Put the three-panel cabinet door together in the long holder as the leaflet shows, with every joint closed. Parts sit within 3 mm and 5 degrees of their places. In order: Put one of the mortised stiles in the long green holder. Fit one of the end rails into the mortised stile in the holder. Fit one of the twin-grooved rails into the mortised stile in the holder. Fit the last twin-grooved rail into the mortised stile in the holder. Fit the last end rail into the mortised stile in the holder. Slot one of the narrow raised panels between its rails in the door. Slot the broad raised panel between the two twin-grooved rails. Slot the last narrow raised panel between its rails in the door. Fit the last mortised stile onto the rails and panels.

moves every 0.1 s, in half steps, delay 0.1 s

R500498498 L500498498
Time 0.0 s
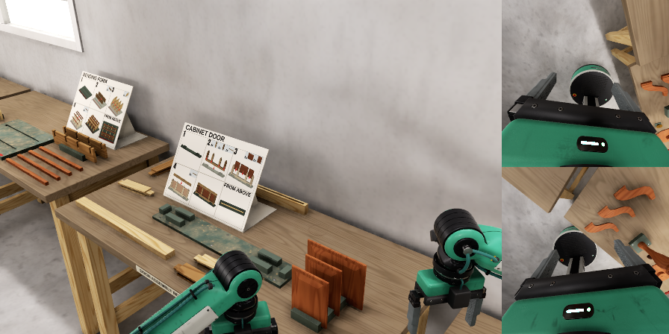C527 R586683430500600500599500517110e669668419 L489701428500600500599500517110e416685385

R500496498 L500496498
R500490498e498494502 L500490498e502494502
R500482498e498484502 L500482498e500484500
R500474498e498476502 L500474498e500476500
R500468496e500470500 L500468496e500470500
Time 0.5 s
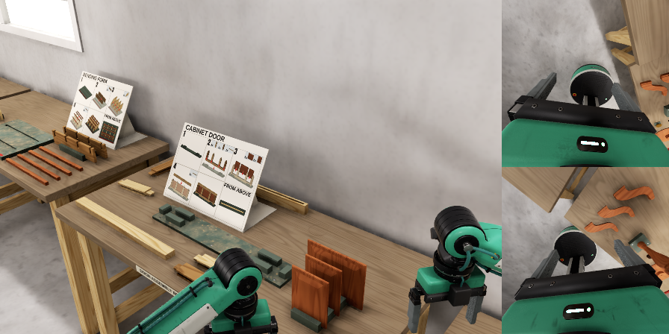C527 R586681430500600500599500517110e669667419 L489699428500600500599500517110e417683385

R500460496e498464502 L500462498e502464500
R498452498e498458502 L500452498e502458502
R498446498e496456503 L500446498e503454504
R500450498e496458502 L500450498e502458502
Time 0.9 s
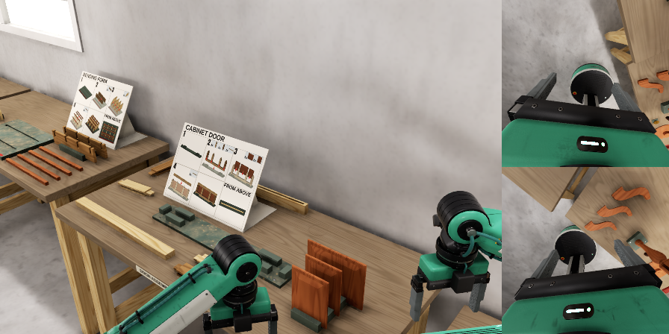C527 R586673430500600500599500517110e669658419 L489691428500600500599500517110e417675385

R500460498e498464502 L500458498e502464502
R500464498e500466502 L500462498e500466500
R500456498e498460502 L500458498e500460500
R500454496e498458502 L498454498e500456500
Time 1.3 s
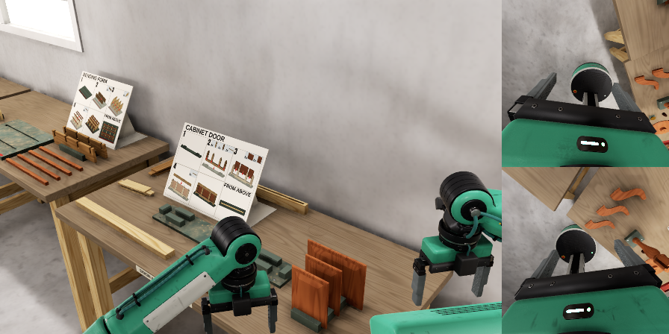C527 R586662430500600500599500517110e668647419 L489680428500600500599500517110e417664385

R500454496e498458502 L498454496e500456500
R500456498e500456500 L500454498e500456500
R500454498e500456500 L500454498e502458502
R500460498e498462502 L500460498e502462502
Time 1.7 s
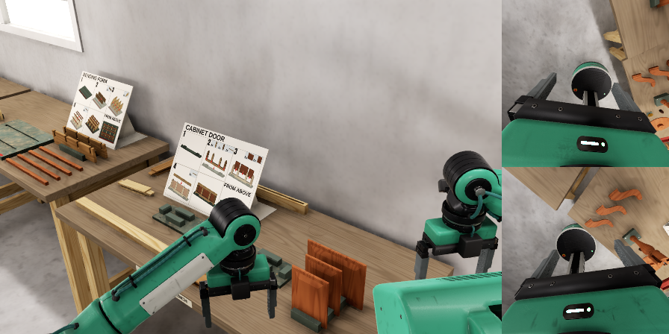C527 R586654430500600500599500517110e669640419 L488672428500600500599500517110e417657385

R498458498e498462502 L500460498e502462500
R498454498e498458502 L500456498e502458500
R500452496e498456502 L500452496e502456502
R500456496e500460502 L500454496e502458500
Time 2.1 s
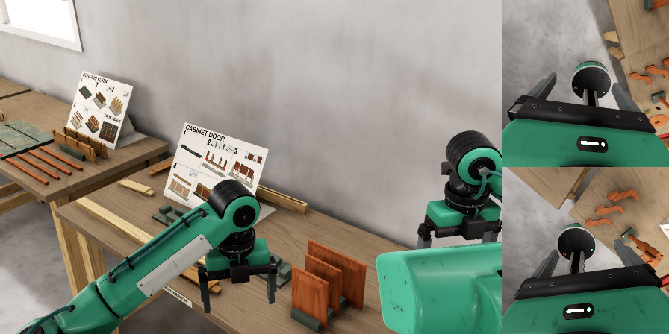C527 R586643430500600500599500517110e668628419 L489661428500600500599500517110e417645385

R500456498e498458502 L500454498e502458500
R500454498e498456502 L500454498e502456500
R500452498e498456502 L500454498e500454500
R500454496e498456502 L500454498e500456500
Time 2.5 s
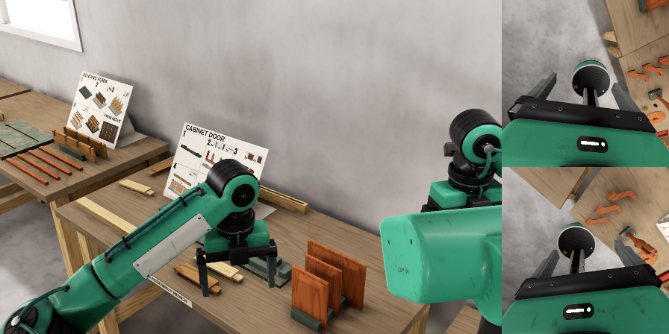C527 R586634430500600500599500517110e669619419 L489652428500600500599500517110e417635385

R500452496e498456502 L500450498e502456502
R500454498e498456502 L500452496e502456500
R500454498e498456502 L500454496e500456500
R500450498e498454502 L498452498e500454500
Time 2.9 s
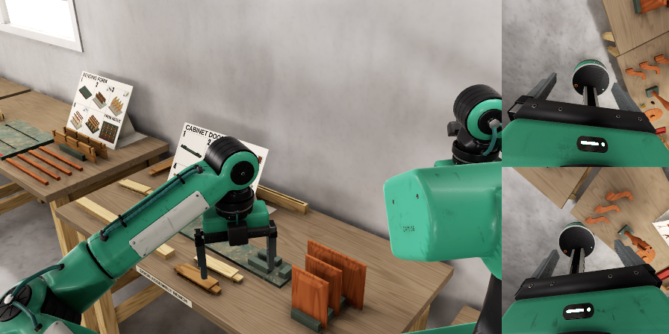C527 R586624430500600500599500517110e669609419 L489642428500600500599500517110e417625385

R500452498e498456502 L498454498e502456502
R498456496e498460502 L500456498e502460502
R498462496e498464502 L500462496e502464502
R500464498e498466502 L500464498e502466502
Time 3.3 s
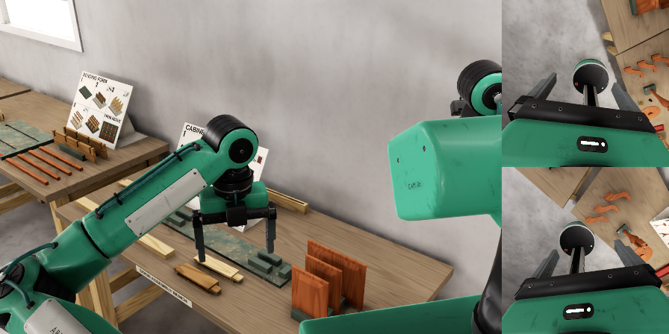C527 R586614430500600500599500517110e669599419 L489632428500600500599500517110e417616385

R500464498e500466502 L500464498e502466500
R500464496e500464500 L500462498e500464500
R500466496e500468500 L500466496e502468500
R500474496e500474502 L500476496e500474500
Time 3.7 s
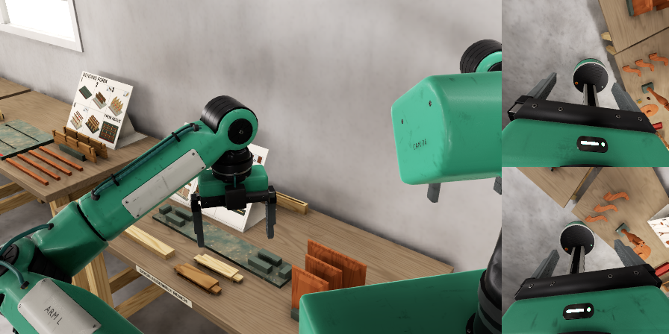C527 R586607430500600500599500517110e669592419 L488625428500600500599500517110e417609385

R500482498e500486502 L500482498e500482500
Re498496502
hold
hold
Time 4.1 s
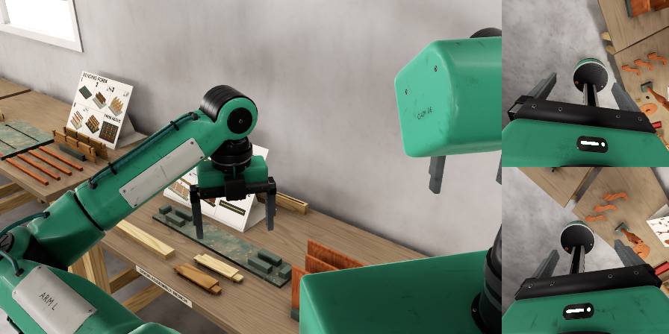C527 R586604430500600500599500517110e669590419 L488622428500600500599500517110e416607385

hold
hold
B502502500
B507505500
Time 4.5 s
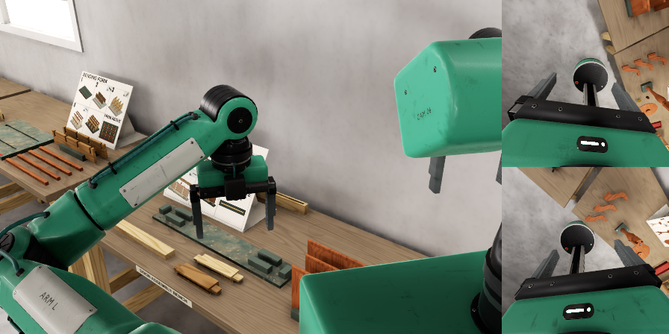C527 R586604430500600500599500517110e669590419 L488622428500600500599500517110e416606385

B514510499
B520514498
B526518498
B531522498
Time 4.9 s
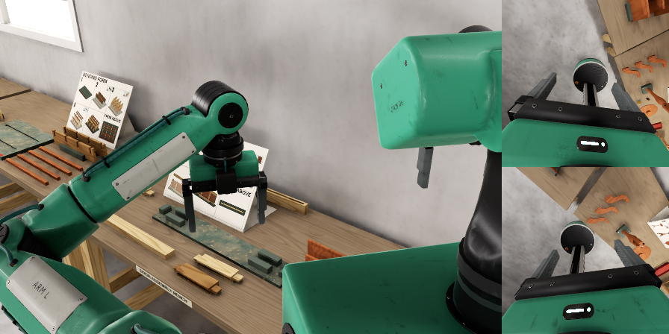C527 R580604437500600500599500516110e662590425 L482622435500600500599500516110e410607392

B536526498
B541530497
B545533497
B549535497
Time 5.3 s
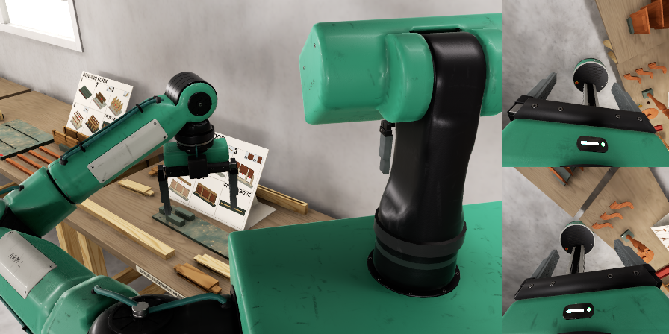C527 R566604451500600500599500515110e648590439 L468622451500600500599500515110e395606409

B552537497
B554539496
B555540496
B557540496
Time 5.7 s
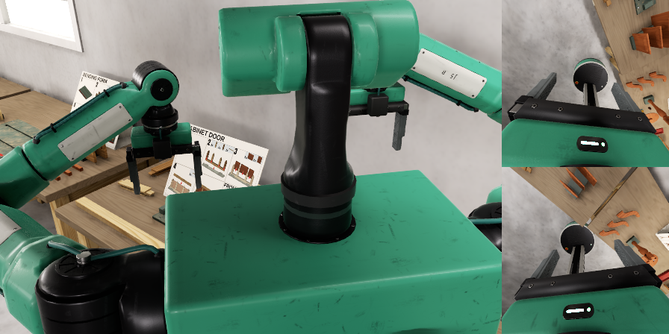C527 R547604472500600499599500514110e629590458 L449622472500600500599500514110e376607430

B557540496
B556540496
B556540496
B554539497
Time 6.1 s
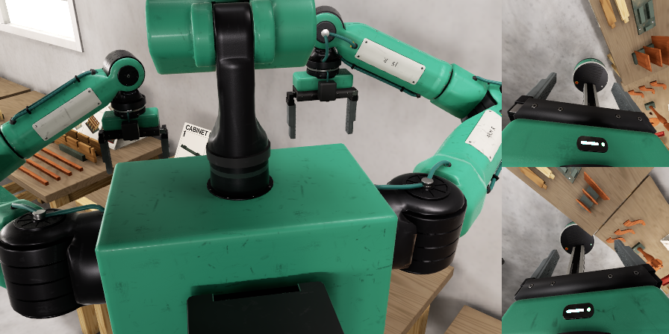C527 R528604493500600500599500513110e610590479 L430622494500600500599500513110e356606454

B551537497
B548535497
B544531497
B539528497
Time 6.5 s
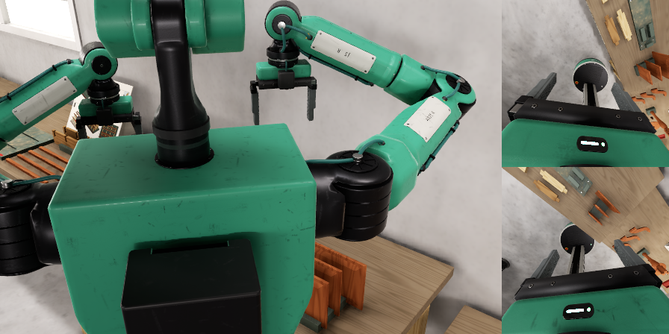C527 R512604510500600499599500512110e597590493 L414622512500600500599500512110e343606469

B535525497
B530522498
B524517499
B518513499
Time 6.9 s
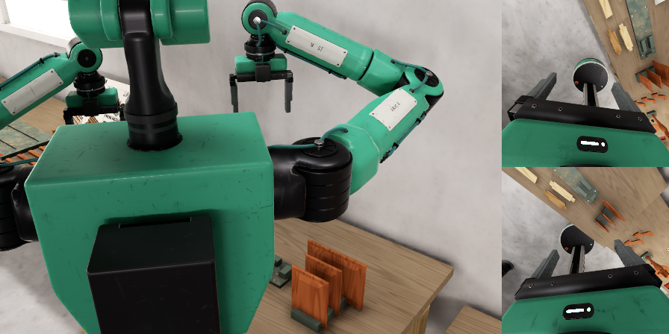C527 R500604524500600499599500512110e583590508 L402622526500600500599500512110e329606487

B512509499
B506504499
B504501500
B508502500
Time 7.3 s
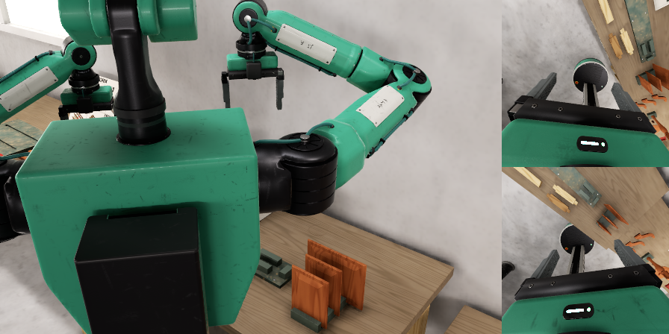C527 R498604526500600500599500512110e580590511 L400622529500600500599500511110e326606490

B516503499
B525504498
B532506498
B538508498
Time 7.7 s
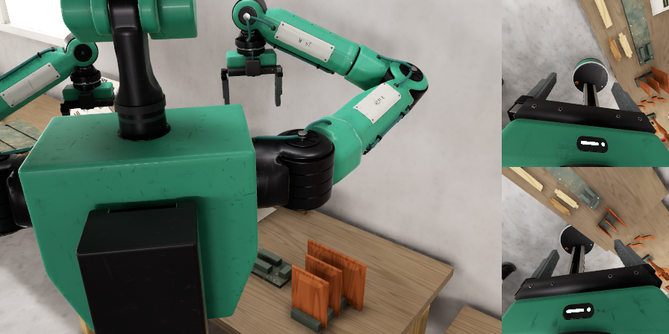C527 R496604536500600500599500511110e577590520 L398622539500600500599500511110e324607500

B543508498
B547509497
B550510497
B553510497
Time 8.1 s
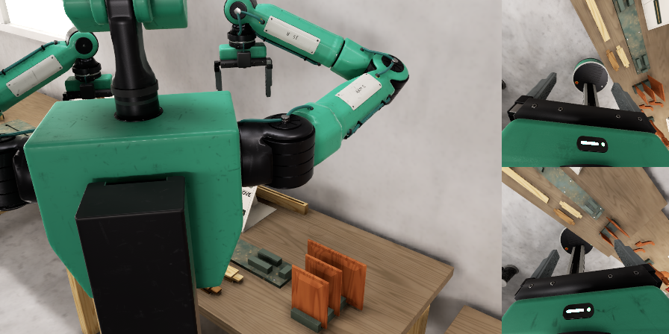C527 R491604555500600500599500510110e572590538 L393622559500600500599500510110e318606521

B554510497
B554510496
B552510497
B549510497
